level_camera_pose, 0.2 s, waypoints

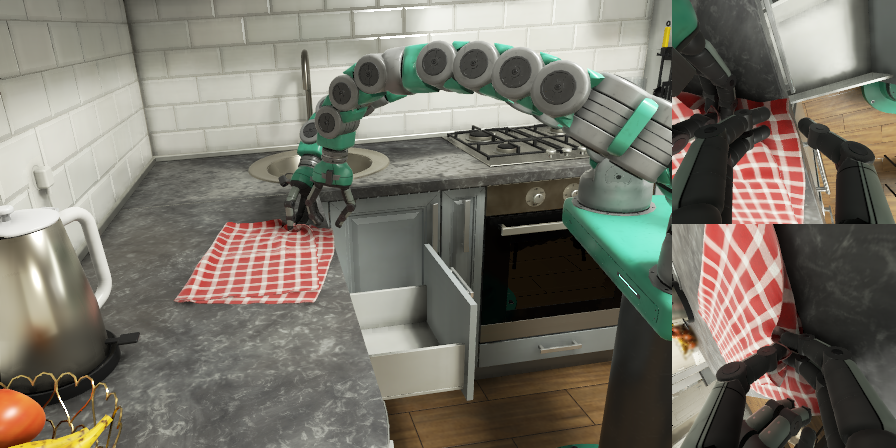R -132 455 1200, -30 74 -60, 39 67 63, 0, tips 0 -5 146, 12 5 146, -12 3 148. L -42 440 1180, -14 99 3, 96 15 -23, 30, tips 0 24 146, 12 -23 147, -12 -23 147. Camera 1324, -2 36 93, 100 6 0
R467614550470574440539567563000t500500500i500500500m500500500 L490610545486599503596515477030t500500500i500500500m500500500

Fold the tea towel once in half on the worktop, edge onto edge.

R467614550471574440539567563000t500512494i500495498m500489495 L491609543464593510590537476031t500501500
